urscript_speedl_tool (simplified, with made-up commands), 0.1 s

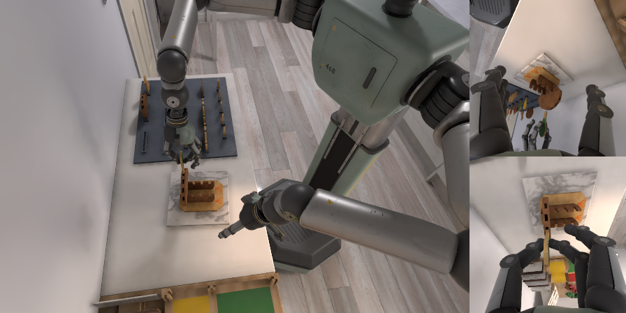R -138 746 518, 0 98 -21, 100 1 5, 1, tips 0 -11 145, 23 35 147, 0 7 144, -23 34 147. L 49 771 337, -31 90 29, -69 0 -72, 126, tips 0 76 145, 23 -74 147, 0 -74 147, -23 -74 147. Base. Camera 954, 3 81 58, 100 -4 0

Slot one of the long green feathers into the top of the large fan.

right: speedl(in_tool([0.000, 0.000, 0.000, 0.00, 0.00, 0.00]), a=5)
right: rq_move(255)
right: set_thumb([0.000, 0.000, 0.000])
right: set_index([0.000, 0.000, 0.000])
right: set_middle([0.000, 0.000, 0.000])
right: set_ring([0.000, 0.000, 0.000])
left: speedl(in_tool([0.000, 0.000, 0.000, 0.00, 0.00, 0.00]), a=5)
left: rq_move(0)
left: set_thumb([0.000, 0.000, 0.000])
left: set_index([0.000, 0.000, 0.000])
left: set_middle([0.000, 0.000, 0.000])
left: set_ring([0.000, 0.000, 0.000])
set_base([0.000, 0.000, 0.00])
